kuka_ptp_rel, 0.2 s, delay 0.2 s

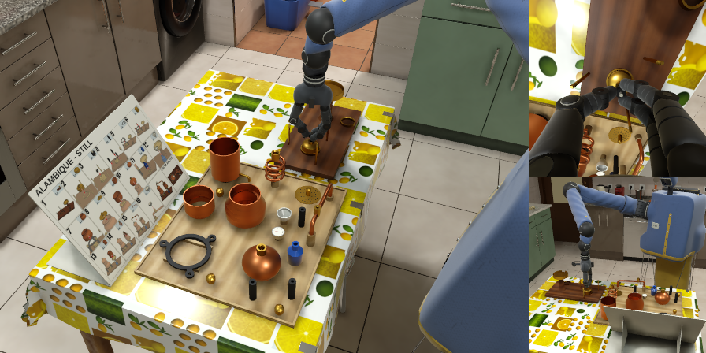R joints 114 34 -124 106 -65 13 -56, 759 -198 88, 0 0 -100, -82 -58 0, 2, tips 0 -13 176, 15 13 178, -15 12 177. Torso joints 582. Base. Camera -27 792 1046, 52 -53 -67, -71 -71 0

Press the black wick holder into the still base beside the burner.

PTP_REL {A1 -0.11, A2 0.01, A3 -0.11, A4 -0.06, A5 0.13, A6 -0.10, A7 -0.07}
GRIP(0.0)
